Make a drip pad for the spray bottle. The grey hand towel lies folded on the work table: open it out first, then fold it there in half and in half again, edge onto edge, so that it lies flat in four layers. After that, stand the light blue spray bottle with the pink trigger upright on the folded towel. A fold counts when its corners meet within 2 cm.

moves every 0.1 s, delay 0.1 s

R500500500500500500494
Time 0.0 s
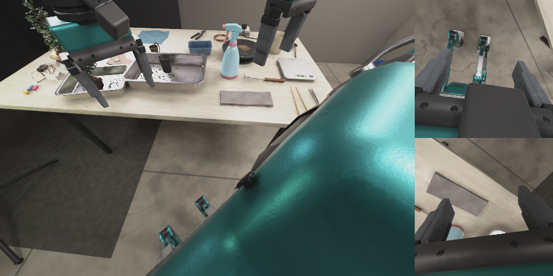C555 R538539340500600500423500436094e600482299 L455547316500600500577500564094e410499258

R501505504500497500500
R501513510500493500480
R502524517500487500500
R504534524500481500479
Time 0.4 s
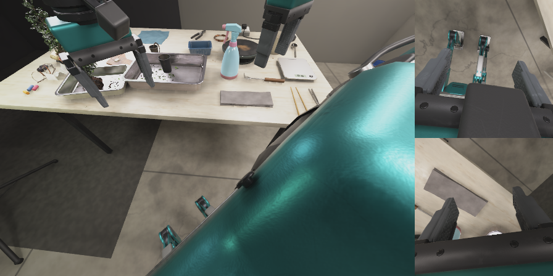C555 R539543343500600500428500430075e600483301 L455547316500600500577500564094e410499258

R505540529500478500500
R505543531500477500479
R504543532501476500500
R504543532501476500482
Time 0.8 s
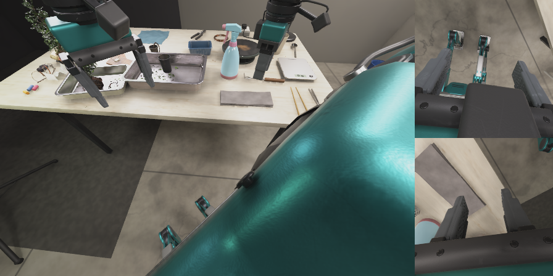C555 R541563357500600499460499408044e599498314 L455547316500600500577500564094e410499258

R505544531501477500500
R505545530501478500495
R504545526501484500500
R503545521501491500500
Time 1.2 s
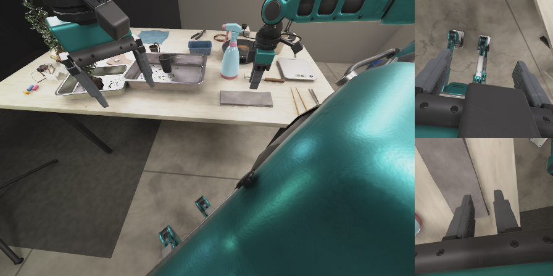C555 R543581369500600499488499401030e598509320 L455547316500600500577500564094e410499258

R502538515501496500500
R501527509
R500515505
R500506502
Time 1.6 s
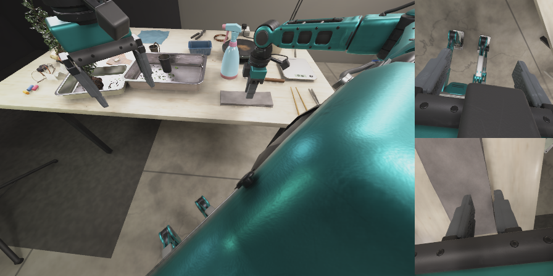C555 R544596374500600500493500400030e596525324 L455547316500600500577500564094e410499258

hold
hold
R500501500
R499507499
R499514497
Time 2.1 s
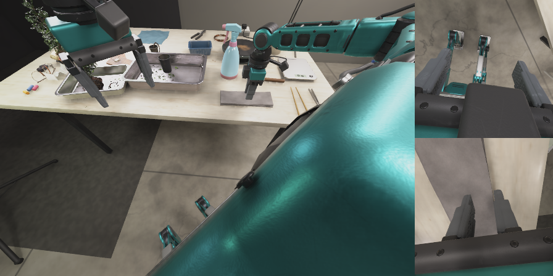C555 R544597374500600500493500400030e595525324 L455547316500600500577500564094e410499258

R499520497
R499522498
R499518498
R499513499
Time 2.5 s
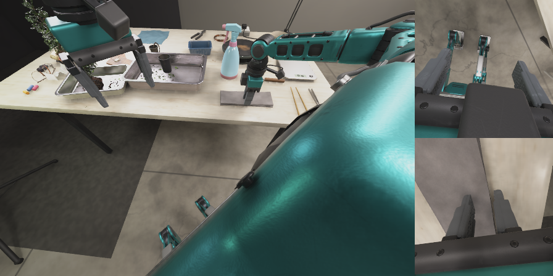C555 R543605373500600500493500400030e595530325 L455547316500600500577500564094e410499258

R500507500
hold
hold
R500503492
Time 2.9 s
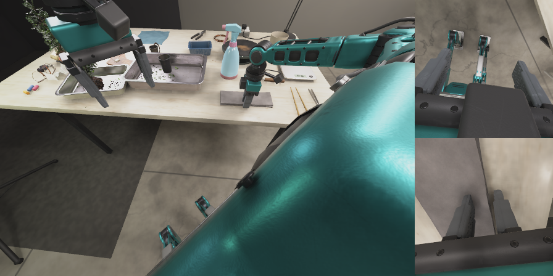C555 R543607373500600501493501400030e595530325 L455547316500600500577500564094e410499258

R499502484
R499502479
R499502477
R499501478
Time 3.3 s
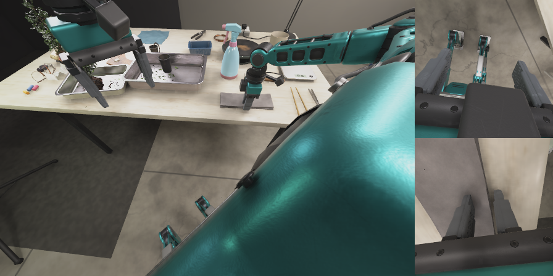C555 R543607368500600501493501400030e596525324 L455547316500600500577500564094e410499258

R499501481498500500494
hold
R500501497499500500488
R500501500
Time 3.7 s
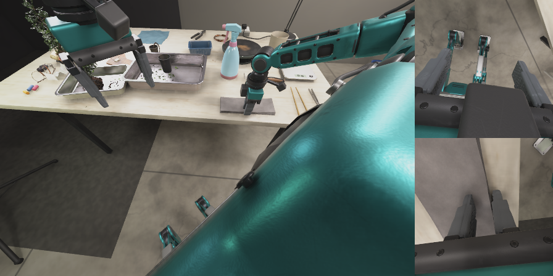C555 R542607361500600501493501400024e597519323 L455547316500600500577500564094e410499258

R500501501499500500491
R500502502499500500491
R501502501500500500497
R501501502
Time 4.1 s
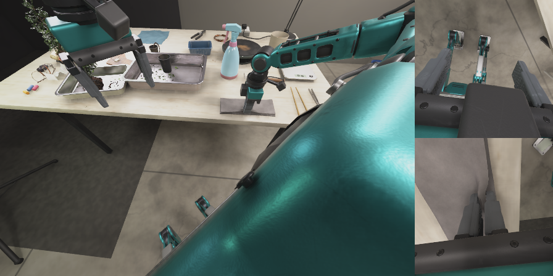C555 R542607362500600500493500400010e597520323 L455547316500600500577500564094e410499258

hold
R500501502
R500501502
R501501502
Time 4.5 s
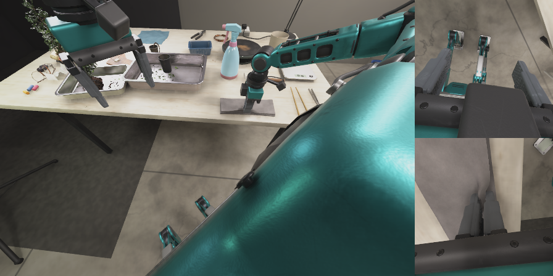C555 R542607362500600500493500400008e596520324 L455547316500600500577500564094e410499258

R501501502
hold
R500501501
hold
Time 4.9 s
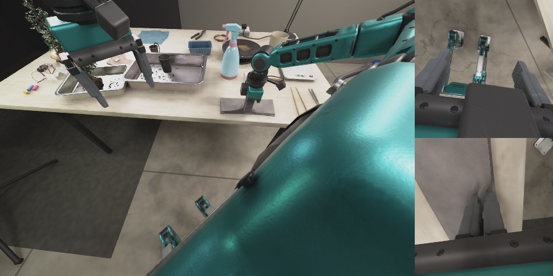C555 R542607363500600500493500400008e596520324 L455547316500600500577500564094e410499258

hold
R500495504
R501490509
R501490518
R501494526
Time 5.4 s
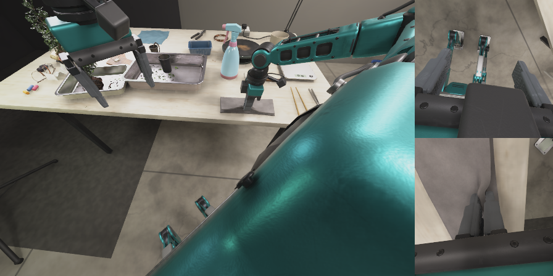C555 R543604366500600500493500400008e596522324 L455547316500600500577500564094e410499258

R502497530
R502497530
R502494529
R502491529
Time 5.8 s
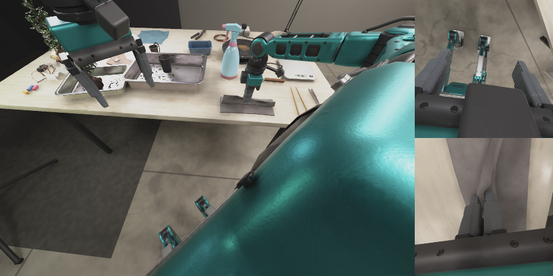C555 R543602377499600500493500400008e594532325 L455547316500600500577500564094e410499258

R502489529
R501489528
R501493528
R502498528
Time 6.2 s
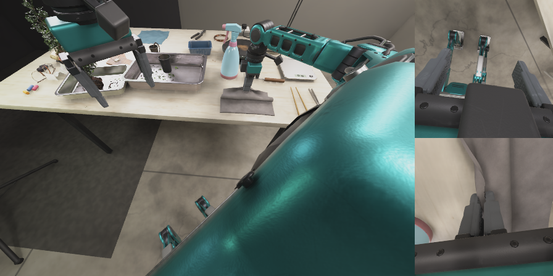C555 R544598390499600500493500400008e586541329 L455547316500600500577500564094e410499258

R502506526
R502512522
R501514516
R501512511
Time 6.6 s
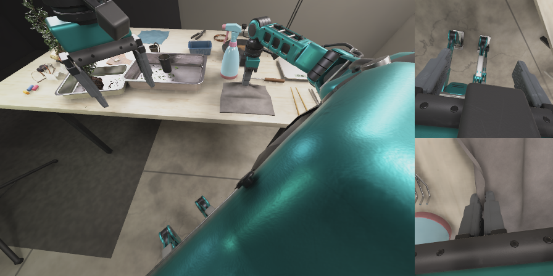C555 R545600402499600500493500400008e574547335 L455547316500600500577500564094e410499258

R501507506
hold
R500501500
hold
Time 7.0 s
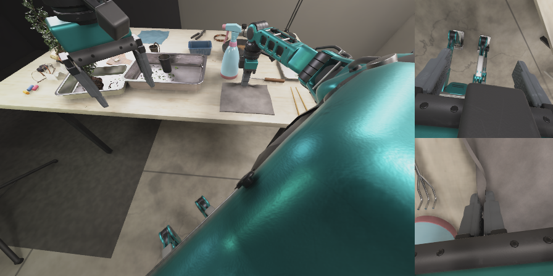C555 R545603404500600500493500400008e573547336 L455547316500600500577500564094e410499258

hold
hold
R500500500500500500515
hold
hold
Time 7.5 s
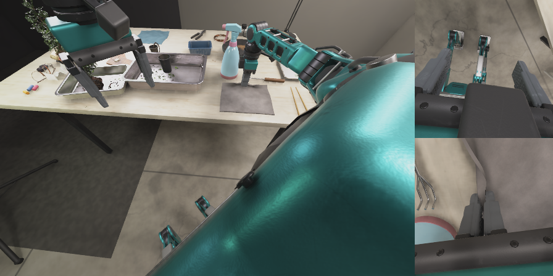C555 R545603404500600500493500400017e573547336 L455547316500600500577500564094e410499258

hold
hold
hold
R500495500
R500486500
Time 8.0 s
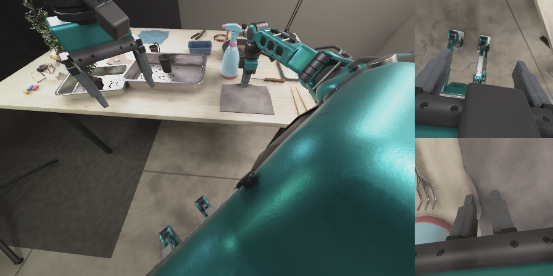C555 R545602404500600500493500400023e573547336 L455547316500600500577500564094e410499258

R502478498500504500500
R507475495500512500500
R512481491499520500505
R516491488499525500500
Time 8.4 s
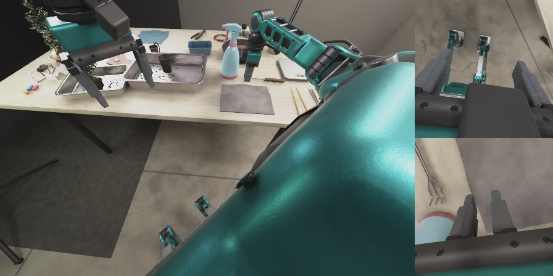C555 R548593402500600500476500403023e577544335 L455547316500600500577500564094e410499258

R517497487500528500503
R517498486500530500500
R517498486500530500500
R517499486500529500500
